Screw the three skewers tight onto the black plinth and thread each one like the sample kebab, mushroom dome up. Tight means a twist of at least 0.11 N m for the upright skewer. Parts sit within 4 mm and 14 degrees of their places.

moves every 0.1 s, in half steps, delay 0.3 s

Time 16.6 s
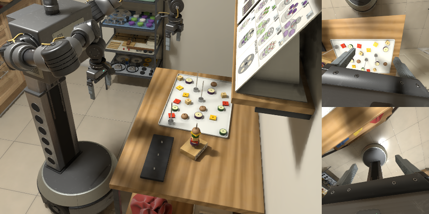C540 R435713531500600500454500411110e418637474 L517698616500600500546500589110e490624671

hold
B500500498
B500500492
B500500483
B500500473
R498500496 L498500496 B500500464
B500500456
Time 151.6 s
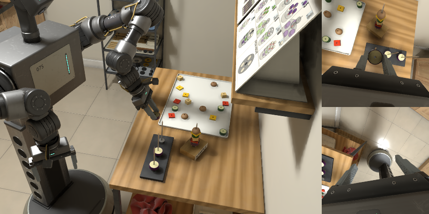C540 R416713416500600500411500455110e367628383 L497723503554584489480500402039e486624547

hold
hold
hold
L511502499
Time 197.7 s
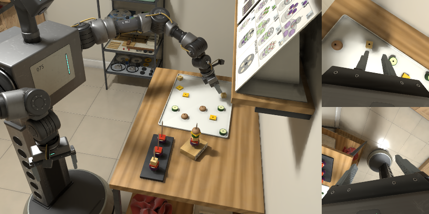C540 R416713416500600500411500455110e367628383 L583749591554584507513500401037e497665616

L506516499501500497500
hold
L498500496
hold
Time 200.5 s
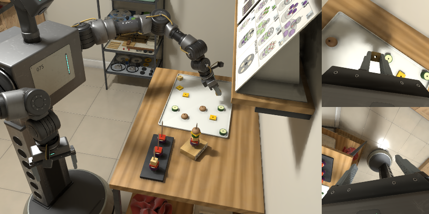C540 R416713416500600500411500455110e367628383 L578748581555583507513500401024e498666614

L423472406500508500500
L423472406501510502500e512476455
L425474409501508502500e513470443
L422472408501508502500
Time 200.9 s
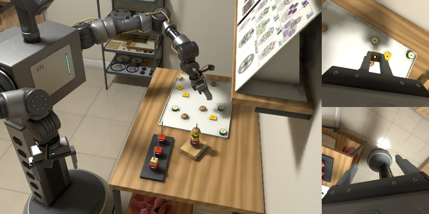C540 R416713416500600500411500455110e367628383 L563742563555583504507500400024e499662612

L422472408501508502500
L421472406501510502500e508454417
L423472406500508500500e501436402
L423472406500508500500e494432397
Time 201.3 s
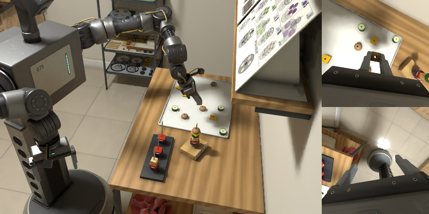C540 R416713416500600500411500455110e367628383 L548737546555584501501500400024e501657602

L422472408501508502500e487436396
L426472411501508502500e480438399
L425470409500508500500e473444395
L423474410500510500500e464444393
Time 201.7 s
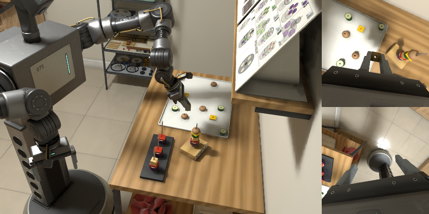C540 R416713416500600500411500455110e367628383 L533731527555583497495500400024e501646584

L423474410501510502500e458452396
L422476408501508502500e455460399
L422484408500508500500e448464398
L426490411500508500500e443468401
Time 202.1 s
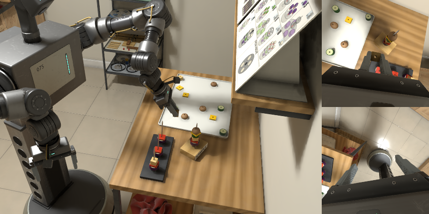C540 R416713416500600500411500455110e367628383 L518726510555583494489500401024e496635564

L435496422500508500500e451482419
L445496435498506501500e465496439
L461498454498506501500e476500458
L476500472
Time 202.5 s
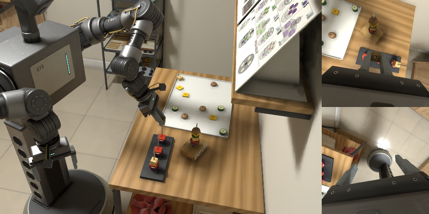C540 R416713416500600500411500455110e367628383 L503723492554584491483501401024e486627543

L490504487
L497504495
L500504500
L500504500
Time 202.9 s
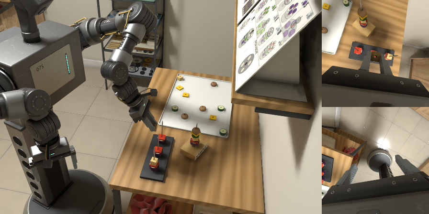C540 R416713416500600500411500455110e367628383 L496723484553584489480500402024e480627534

hold
hold
hold
L507500501
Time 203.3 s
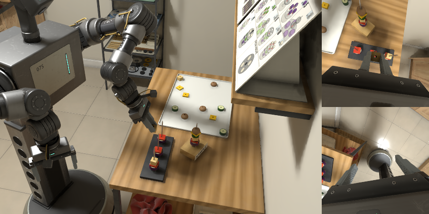C540 R416713416500600500411500455110e367628383 L496723483553584489480500402024e480628533

L515502500
L522504499
L522504496
L519504498
L513504499
